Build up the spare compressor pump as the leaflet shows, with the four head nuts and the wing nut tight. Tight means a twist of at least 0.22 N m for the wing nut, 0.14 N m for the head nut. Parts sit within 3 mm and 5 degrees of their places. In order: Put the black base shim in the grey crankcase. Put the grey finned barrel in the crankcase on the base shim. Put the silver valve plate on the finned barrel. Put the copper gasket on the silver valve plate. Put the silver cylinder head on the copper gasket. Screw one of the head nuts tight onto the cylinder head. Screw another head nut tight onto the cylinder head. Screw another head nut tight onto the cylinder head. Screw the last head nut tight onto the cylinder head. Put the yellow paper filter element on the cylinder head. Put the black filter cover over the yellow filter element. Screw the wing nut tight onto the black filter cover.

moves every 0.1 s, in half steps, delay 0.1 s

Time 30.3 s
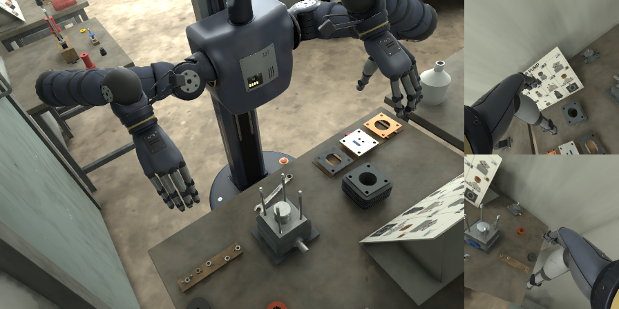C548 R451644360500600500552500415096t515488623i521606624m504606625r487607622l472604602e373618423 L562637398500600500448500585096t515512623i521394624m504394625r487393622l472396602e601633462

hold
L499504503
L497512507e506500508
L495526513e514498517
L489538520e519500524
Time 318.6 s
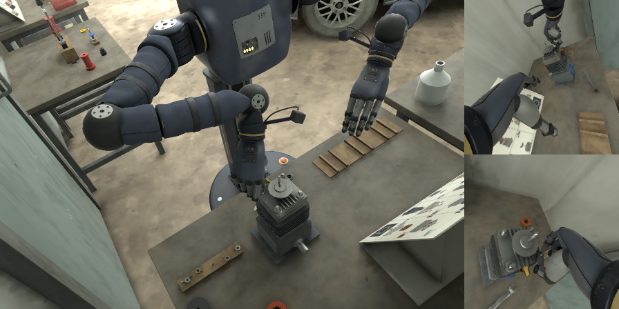C548 R490676373500600500477500403006t519533606i518563608m507545571r490541563l478541557e420614376 L555666416486598487550518585096t515514622i521391623m504391624r487391621l472393600e621623507

Rt489501500i510497500
Rt491502500i508496500
Rt496503500i503495499
Rt501506499i498494498
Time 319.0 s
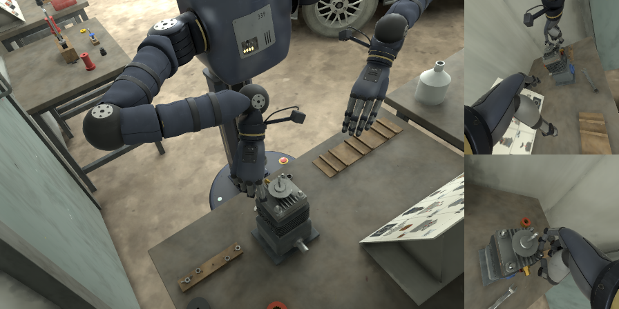C548 R490676373500600500477500403004t508533605i528561608m507545571r490541563l478541557e420614376 L555666416486598487550518585096t515514622i521391623m504391624r487391621l472393600e621623507

Rt505507498i496493498
Rt505505499i496495499
hold
Rt505503498
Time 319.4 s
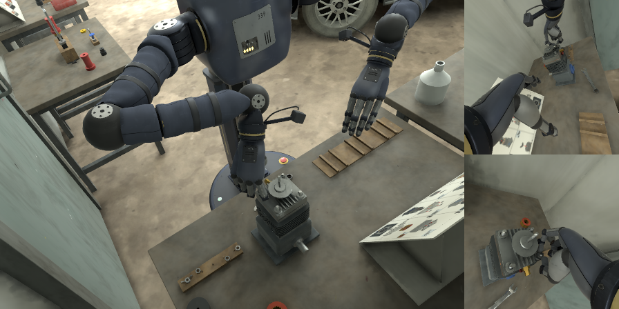C548 R490676373500600500477500403000t509538605i526556607m507545571r490541563l478541557e420614376 L555666416486598487550518585096t515514622i521391623m504391624r487391621l472393600e621623507

Rt505503498i496497498
Rt506503498
Rt506503498i496497498
Rt506503497i497496497
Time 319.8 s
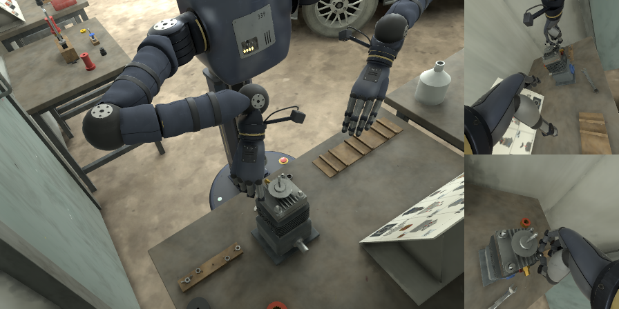C548 R490676373500600500477500403000t513536606i523558608m507545571r490541563l478541557e420614376 L555666416486598487550518585096t515514622i521391623m504391624r487391621l472393600e621623507

Ri497496497
Rt504504498i498496498
Rt502499500i499501500
Rt502498500i499504500
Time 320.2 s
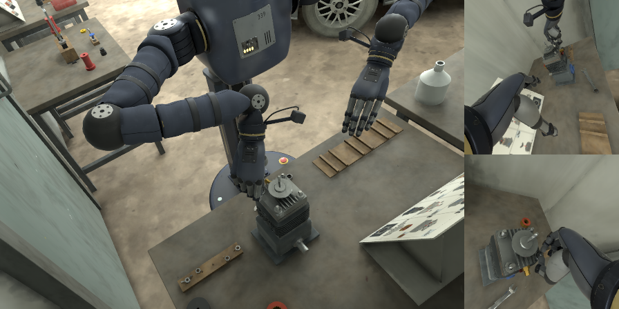C548 R490676373500600500477500403002t517535606i519559608m507545571r490541563l478541557e420614376 L555666416486598487550518585096t515514622i521391623m504391624r487391621l472393600e621623507

Rt501497500i499505500
Rt499498500i501504500
R500500500t494499500i505501500
Rt490501500i509498500
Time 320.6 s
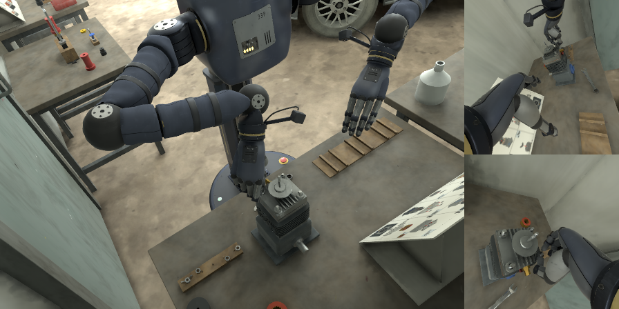C548 R490676373500600500477500403006t519532605i518563608m507545571r490541563l478541557e420614376 L555666416486598487550518585096t515514622i521391623m504391624r487391621l472393600e621623507

Rt489502500i509496500
Rt494503500i506496500
Rt499504499i500495499
Rt504506499i497493498
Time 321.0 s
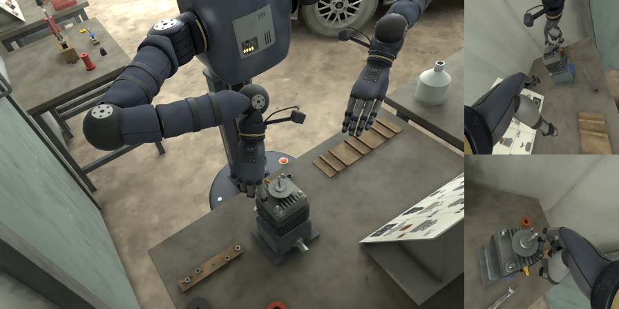C548 R490676373500600500477500403003t507534605i529560608m507545571r490541563l478541557e420614376 L555666416486598487550518585096t515514622i521391623m504391624r487391621l472393600e621623507

Rt505507499i496493498
Rt504504500i497496499
Rt505503499
Ri496497498
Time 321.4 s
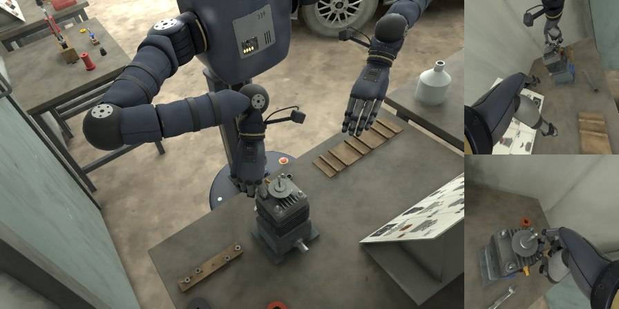C548 R490676373500600500477500403000t509538606i527556608m507545571r490541563l478541557e420614376 L555666416486598487550518585096t515514622i521391623m504391624r487391621l472393600e621623507

Rt506502498
Rt506503497i495497497
Rt506503497
Rt505504497i496496497
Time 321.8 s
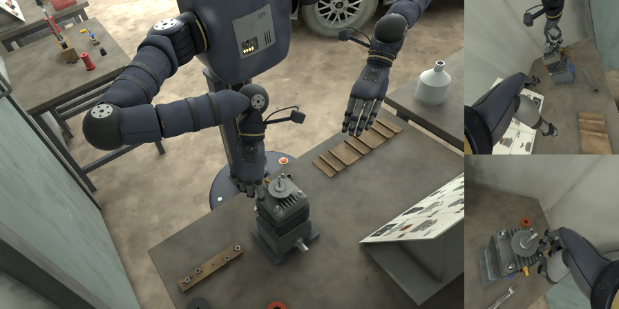C548 R490676373500600500477500403000t513536606i523558608m507545571r490541563l478541557e420614376 L555666416486598487550518585096t515514622i521391623m504391624r487391621l472393600e621623507

Rt505504498i498496498
hold
Rt502499500i499502500
Rt502497499i499505500
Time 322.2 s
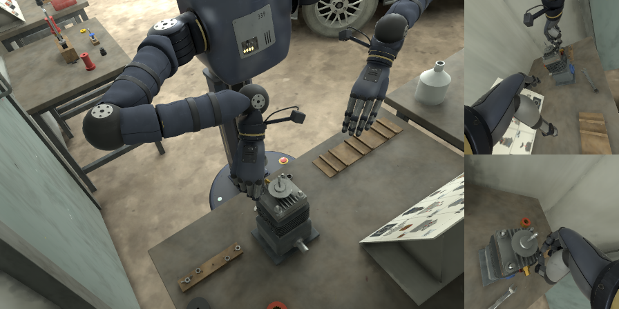C548 R490676373500600500477500403002t518535606i518559607m507545571r490541563l478541557e420614376 L555666416486598487550518585096t515514622i521391623m504391624r487391621l472393600e621623507

Rt500497499i500505500
Rt496498500i504503500
Rt491500501i508500500
Rt489502501i509497500
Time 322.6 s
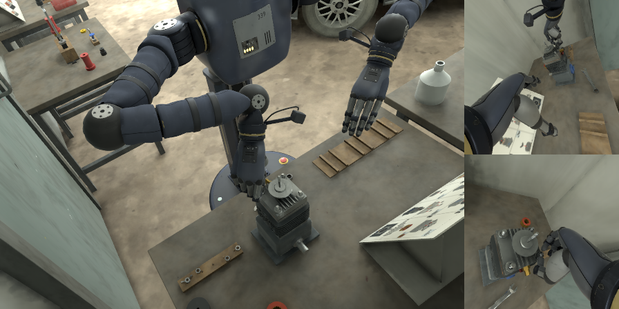C548 R490676373500600500477500403007t518532605i519563607m507545571r490541563l478541557e420614376 L555666416486598487550518585096t515514622i521391623m504391624r487391621l472393600e621623507

Rt492503500i507496500
Rt497504499i502495499
Rt503506499i498494499
Rt505507499i496493498
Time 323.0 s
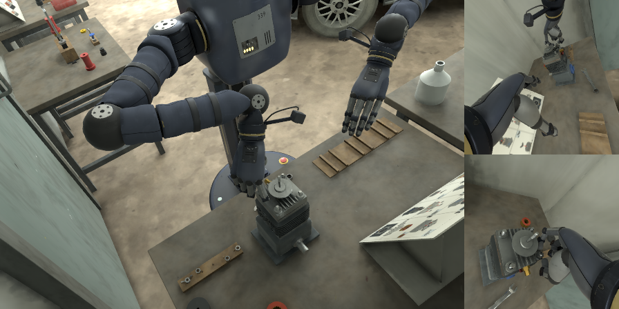C548 R490676373500600500477500403002t507535605i529559607m507545571r490541563l478541557e420614376 L555666416486598487550518585096t515514622i521391623m504391624r487391621l472393600e621623507

Rt505504500
Ri497496499
Rt505502498i496497498
Rt505502498
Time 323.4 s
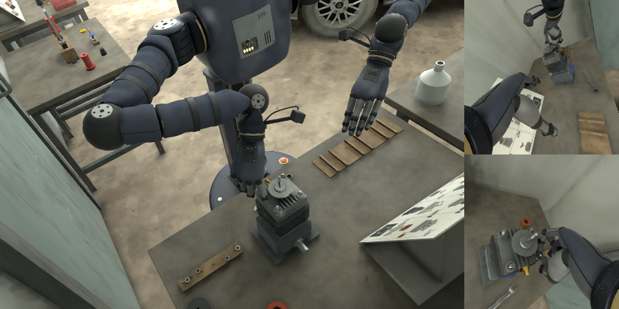C548 R490676373500600500477500403000t510538606i527557608m507545571r490541563l478541557e420614376 L555666416486598487550518585096t515514622i521391623m504391624r487391621l472393600e621623507

Rt506503497i496497497
Rt506503498i496497498
Rt506504498i496496498
Rt505504498i497496498
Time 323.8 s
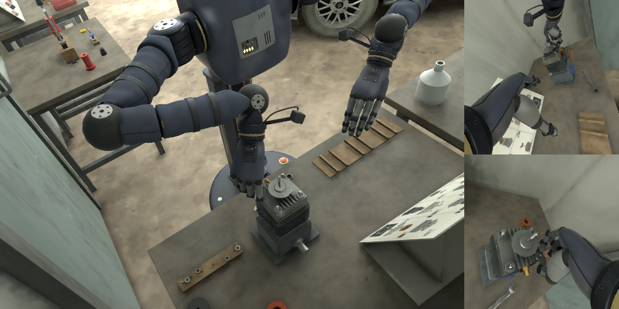C548 R490676373500600500477500403001t515536606i522558608m507545571r490541563l478541557e420614376 L555666416486598487550518585096t515514622i521391623m504391624r487391621l472393600e621623507

hold
Rt502499500i499501500
Rt502498499i499504500
Rt501497499i499505500
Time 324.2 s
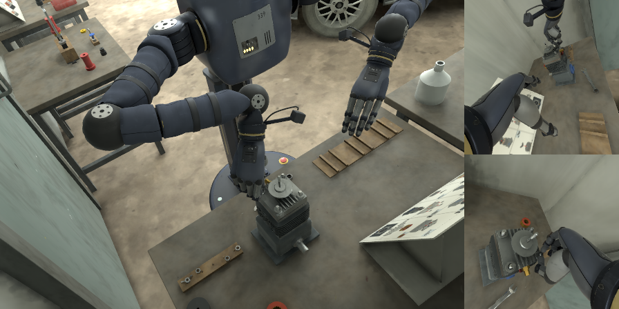C548 R490676373500600500477500403002t518535606i518559608m507545571r490541563l478541557e420614376 L555666416486598487550518585096t515514622i521391623m504391624r487391621l472393600e621623507

Rt498497500i502504500
R500500500t493499500i506501500
Rt490501500i510498500
Rt490502500i509496500
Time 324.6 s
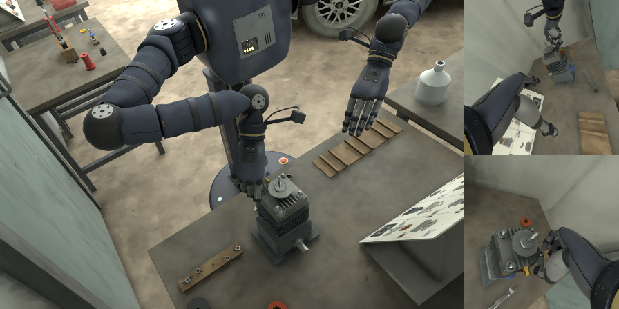C548 R490676373500600500477500403007t516532605i521563608m507545571r490541563l478541557e420614376 L555666416486598487550518585096t515514622i521391623m504391624r487391621l472393600e621623507

Rt495503500i504495499
Rt500505500i499494499
Rt504507499i496493498
Rt505506499i496494499
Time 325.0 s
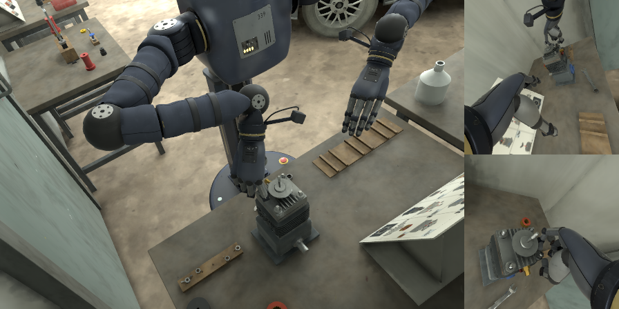C548 R490676373500600500477500403001t508535605i528558607m507545571r490541563l478541557e420615376 L555666416486598487550518585096t515514622i521391623m504391624r487391621l472393600e621623507

Rt504503499i497497499
Rt505503498i497497498
Rt505503498i496497498
Rt506503498
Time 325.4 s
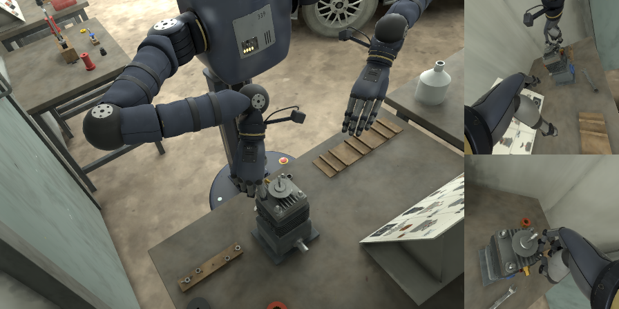C548 R490676373500600500477500403000t510537606i526557608m507545571r490541563l478541557e420614376 L555666416486598487550518585096t515514622i521391623m504391624r487391621l472393600e621623507

Rt506503498i496497498
Rt505503497i496496497
Rt505504497
Rt504504498i498496498
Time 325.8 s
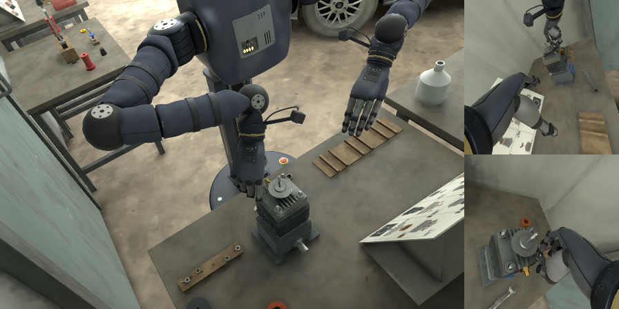C548 R490676373500600500477500403001t515536606i521558608m507545571r490541563l478541557e420614376 L555666416486598487550518585096t515514622i521391623m504391624r487391621l472393600e621623507

Rt503499500i499501500
Ri499503500
Rt501497499i499505500
Rt499497500i500505500
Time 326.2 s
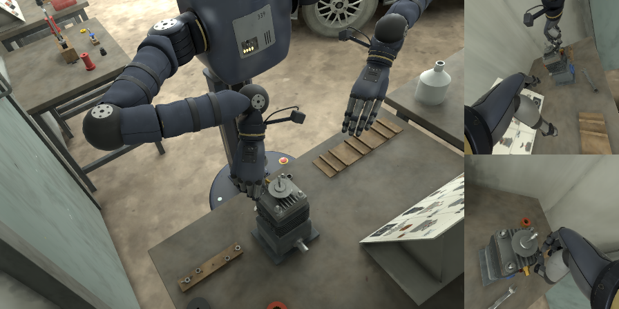C548 R490676373500600500477500403002t519534606i518560608m507545571r490541563l478541557e420614376 L555666416486598487550518585096t515514622i521391623m504391624r487391621l472393600e621623507

Rt495498500i504502500
Rt491501500i509499500
Rt489502500i510496500
R500500500t493503500i506495500
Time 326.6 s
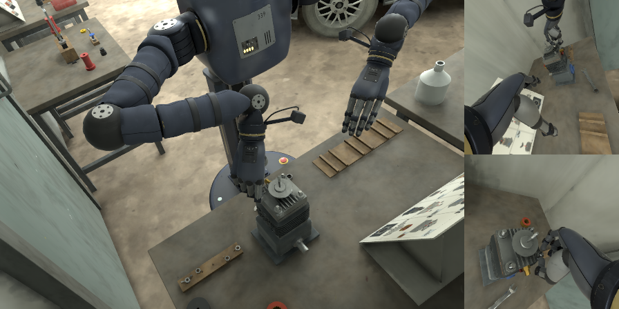C548 R490676373500600500477500403007t514532605i523564608m507545571r490541563l478541557e420615376 L555666416486598487550518585096t515514622i521391623m504391624r487391621l472393600e621623507

Rt498504500i501495499
Rt503506499i497494498
Rt505507499i496493498
Rt505504499i497495499
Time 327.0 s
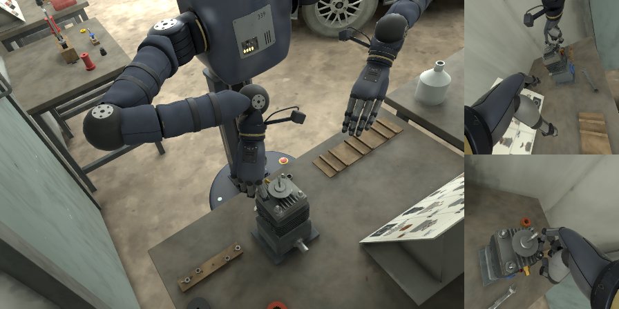C548 R490676373500600500477500403000t508537605i527557607m507545571r490541563l478541557e420615376 L555666416486598487550518585096t515514622i521391623m504391624r487391621l472393600e621623507

hold
Ri497496498
hold
hold
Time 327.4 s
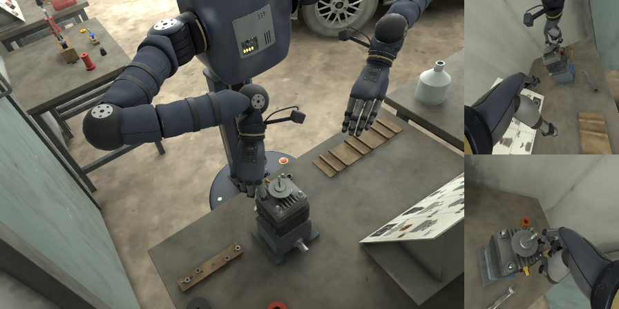C548 R490676373500600500477500403000t510537606i526556608m507545571r490541563l478541557e420614376 L555666416486598487550518585096t515514622i521391623m504391624r487391621l472393600e621623507

Rt504503498i498496497
hold
Ri497496498
hold
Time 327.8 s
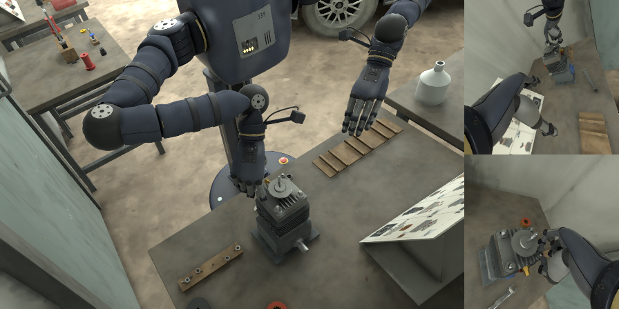C548 R490676373500600500477500403000t511536606i526557608m507545571r490541563l478541557e420614376 L555666416486598487550518585096t515514622i521391623m504391624r487391621l472393600e621623507

Rt499499500i500501500
Rt497498499i502503499
Ri503504499
Ri503503500
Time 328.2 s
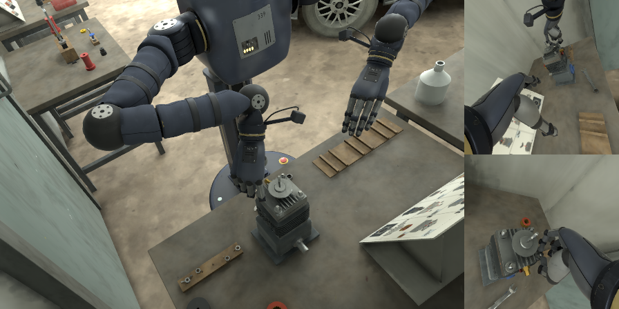C548 R490676373500600500477500403001t511536605i525558607m507545571r490541563l478541557e420615376 L555666416486598487550518585096t515514622i521391623m504391624r487391621l472393600e621623507

Rt498499500i503500500
Rt497500500
hold
Rt500502500i500497500
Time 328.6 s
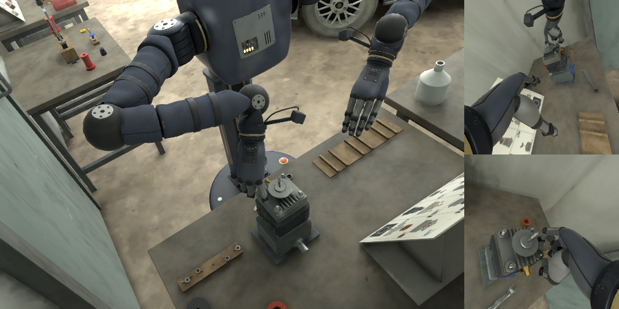C548 R490676373500600500477500403003t508534605i529560607m507545571r490541563l478541557e420615376 L555666416486598487550518585096t515514622i521391623m504391624r487391621l472393600e621623507

Rt503505500i497495499
Rt505507499i495493498
Rt505505499
hold
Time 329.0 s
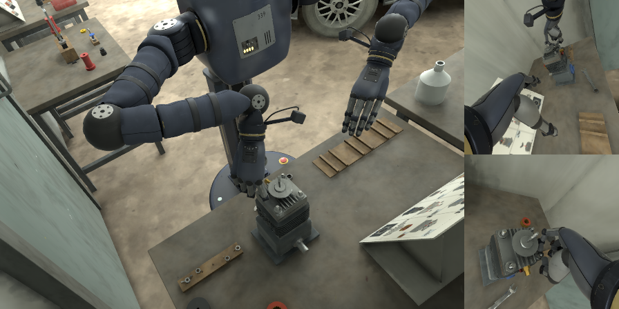C548 R490676373500600500477500403000t509538605i527556607m507545571r490541563l478541557e420615376 L555666416486598487550518585096t515514622i521391623m504391624r487391621l472393600e621623507

hold
hold
hold
hold
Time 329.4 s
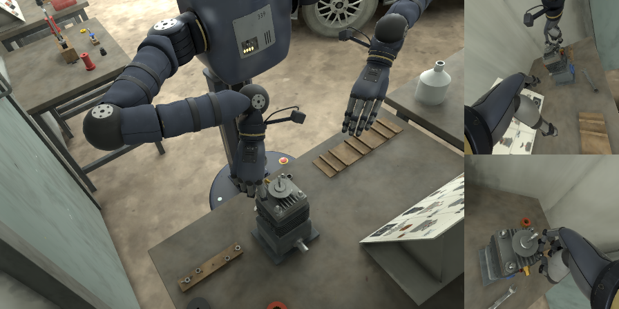C548 R490676373500600500477500403000t510538606i526557607m507545571r490541563l478541557e420614376 L555666416486598487550518585096t515514622i521391623m504391624r487391621l472393600e621623507

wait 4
Rt500501499i500499499
Rt498498499i502502500
Rt497497499i503504500
Rt499496500i500505501
Rt504497500i496505500
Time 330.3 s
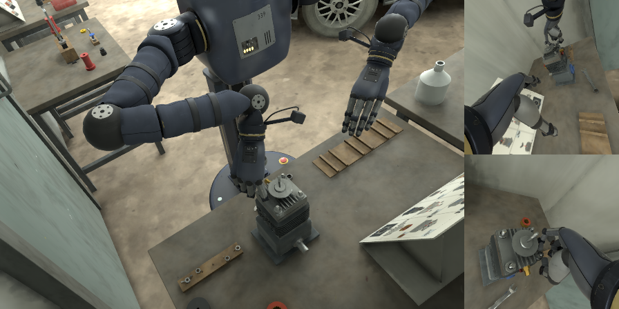C548 R490676373500600500477500403001t508535605i528559607m507545571r490541563l478541557e420615376 L555666416486598487550518585096t515514622i521391623m504391624r487391621l472393600e621623507

Rt508497500i492504500
Rt509498500i493502500
Rt499500500i501500500
Rt501498501i498501500m500499502r500500502l500499501
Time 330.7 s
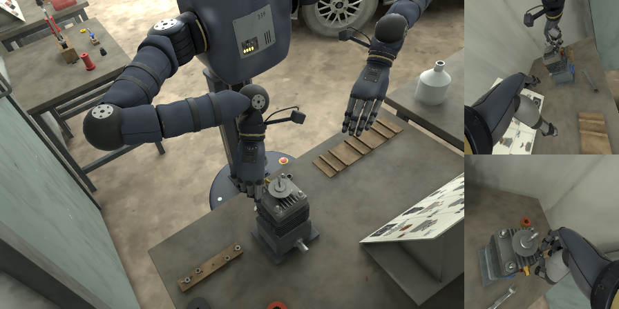C548 R490676373500600500477500403007t517532605i520564608m507545571r490541563l478541557e420615376 L555666416486598487550518585096t515514622i521391623m504391624r487391621l472393600e621623507

Rt501497501i497501500m499499503
Rt503497501
R500500500500490500500i498500500l501500501
R499500498500478500500
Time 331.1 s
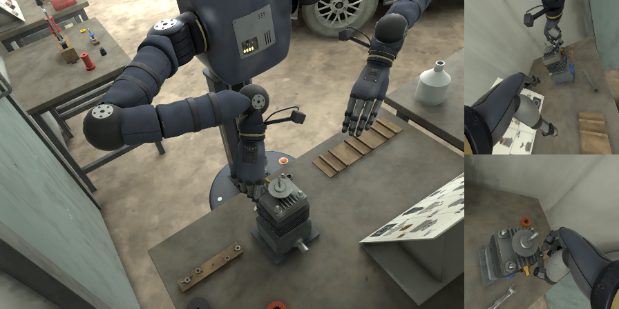C548 R491676373500600500478500403009t517530606i518565608m506544574r490541565l478540558e420615376 L555666416486598487550518585096t515514622i521391623m504391624r487391621l472393600e621623507

R497500499500474500500e472492509
R497502499500474500500r500499501l500499501
R500502500500482500500
hold
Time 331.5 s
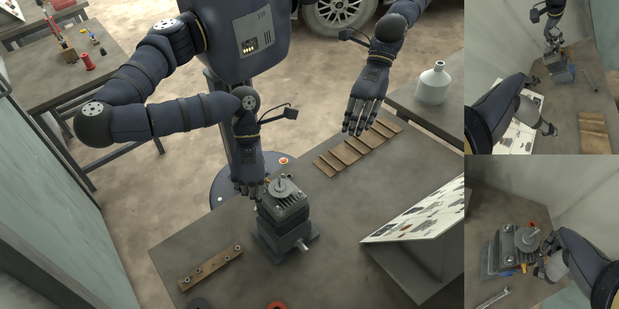C548 R490677372500600500496500400009t517529606i518565608m506544574r490540566l479539559e415614378 L555666416486598487550518585096t515514622i521391623m504391624r487391621l472393600e621623507

hold
Rt500502500i500498500
Rt500505500i500495500
hold
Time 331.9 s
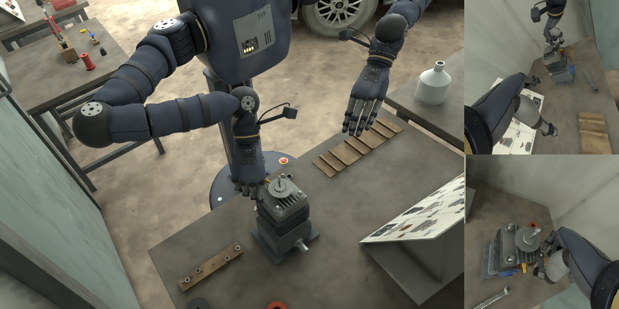C548 R490677372500600500497500400008t517530606i518564608m506544574r490540566l479539560e414614378 L555666416486598487550518585096t515514622i521391623m504391624r487391621l472393600e621623507

Ri500495500
Ri500495500
Rt500496500i500495500
Rt500498500i500499499r500500499
Rt501502499i501497498m500500498r500501498l500501498
Ri501497498m500500497r500500497l501500497
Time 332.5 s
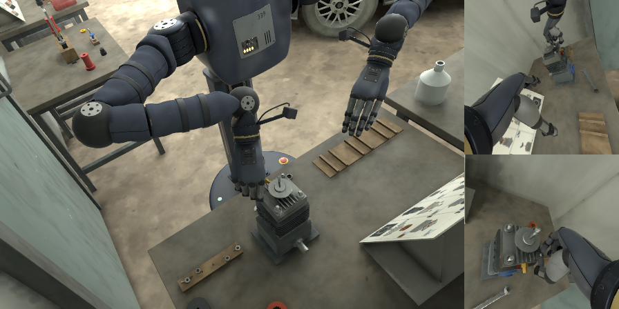C548 R490677372500600500497500400004t517532606i518558608m506544574r490540566l479539560e414614378 L555666416486598487550518585096t515514622i521391623m504391624r487391621l472393600e621623507

Rm500500497r500500497l501500497
Rt500502499i500496498m500500497r500500497l501500497
Rm500500497r500500497
Rt500503499i501495498m500500497r500500497l500500498
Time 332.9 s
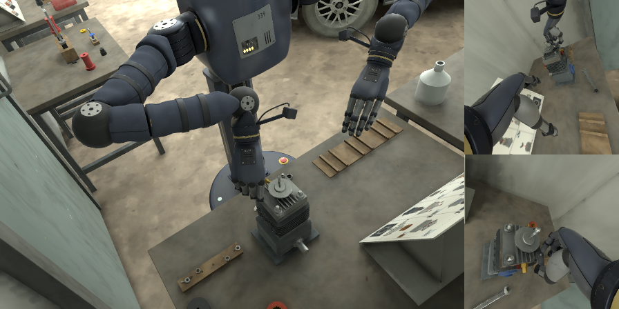C548 R490677372500600500497500400002t518534606i519558608m506544570r490540563l479539556e414614378 L555666416486598487550518585096t515514622i521391623m504391624r487391621l472393600e621623507

Rm500500497r500500497l500501498
Rt500502499m500500497r500501498
Rr500501498l500501499
Rm500501498l500501499
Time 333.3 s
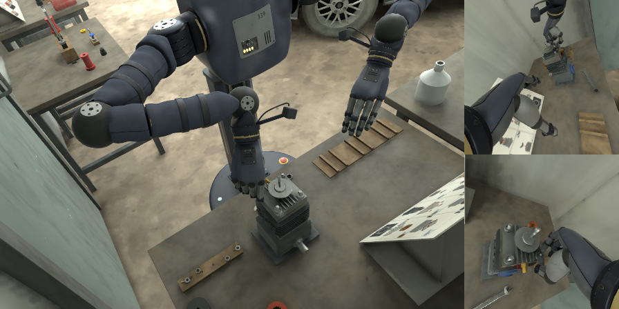C548 R490677372500600500497500400002t518534606i519558608m506544566r490540559l479540553e414614378 L555666416486598487550518585096t515514622i521391623m504391624r487391621l472393600e621623507

hold
Rr500501499
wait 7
Rt500503499i500498499m500500501r500500501l500500501
Rt500499500i500504500m500500502r500500502l500500502
Rt500498500i501505500m500500503r500499503
Rt497498500i504503500m500500503l501499502
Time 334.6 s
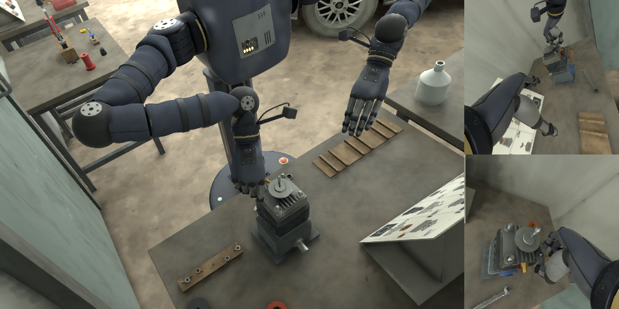C548 R490677373500600500497500400003t517534605i519560608m506545566r490541559l478541554e414614378 L555666416486598487550518585096t515514622i521391623m504391624r487391621l472393600e621623507

Rt493499500i507500500r500500502
Rt490501500i508497500m500500502l500500502
Rt493502500i506496500r500500502
Rt497503500i502495500m500500502l500500501
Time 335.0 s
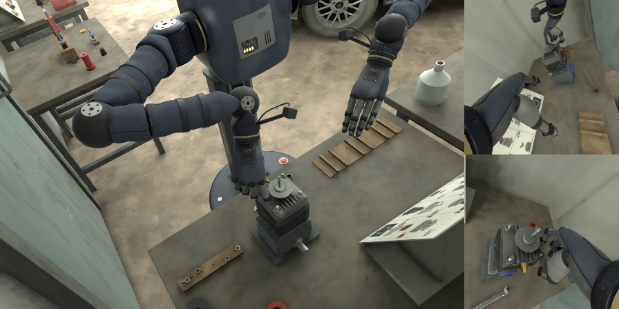C548 R490677372500600500497500400004t509533605i527561608m506545569r490541562l479540556e414614378 L555666416486598487550518585096t515514622i521391623m504391624r487391621l472393600e621623507

Rt502506499i498494499
Rt505507499i496493498
Rt505505499i496495498l500500501
Rr500500501
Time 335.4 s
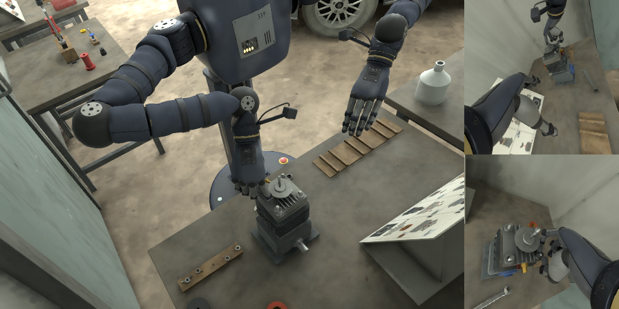C548 R490677372500600500497500400000t509537606i527556608m506545571r490541563l479540557e414614378 L555666416486598487550518585096t515514622i521391623m504391624r487391621l472393600e621623507

Rt505503498i496496497m500500501
Rt506503498i496496497
Rt507503498i496496497
Rt507504498i496496497
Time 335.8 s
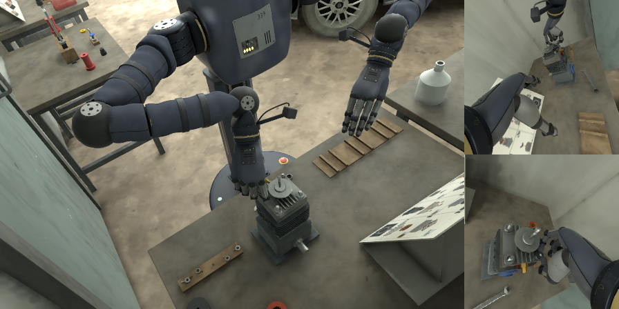C548 R490677372500600500497500400000t511536606i524558609m506545571r490541564l478540558e414614378 L555666416486598487550518585096t515514622i521391623m504391624r487391621l472393600e621623507

Rt507504497
Ri498495497
Rt505505497
Rt502499500i498500500
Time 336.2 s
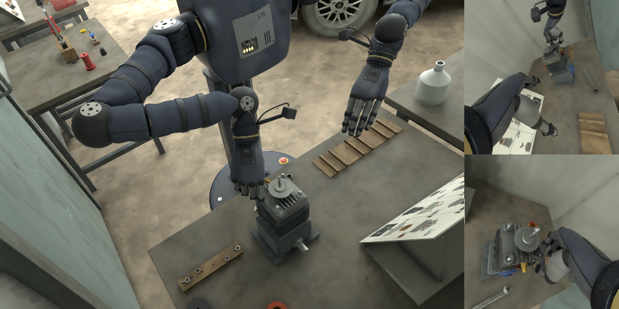C548 R490677372500600500497500400001t517535606i520558609m506545571r490541564l478540558e414614379 L555666416486598487550518585096t515514622i521391623m504391624r487391621l472393600e621623507

Rt502498500i499503500
Rt501497500i499505499
Rt498498500i502503499
Rt494499500i506501500
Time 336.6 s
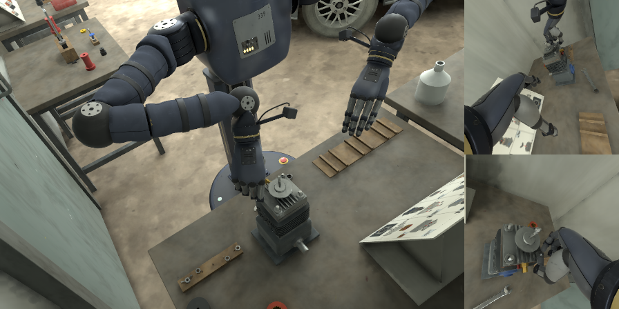C548 R490677372500600500497500400005t519533605i518562608m506545571r490541564l478540558e414614378 L555666416486598487550518585096t515514622i521391623m504391624r487391621l472393600e621623507

Rt490501500i509498500
Rt490502500i508496500
Rt494503500i504495500
Rt500505500i499494499
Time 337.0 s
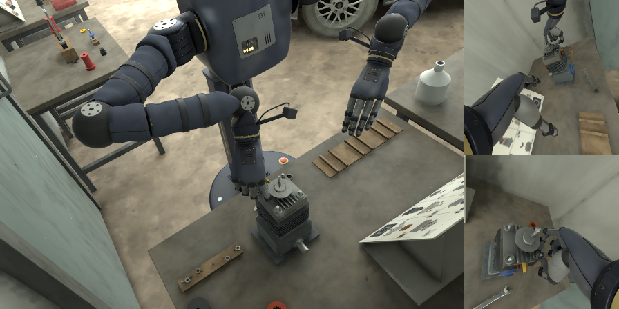C548 R490677372500600500497500400003t508534605i528560608m506545571r490541564l478540558e414614378 L555666416486598487550518585096t515514622i521391623m504391624r487391621l472393600e621623507

Rt504506499i496493498
Rt505506499i496494498
Rt505504499
Rt505503499i496496498
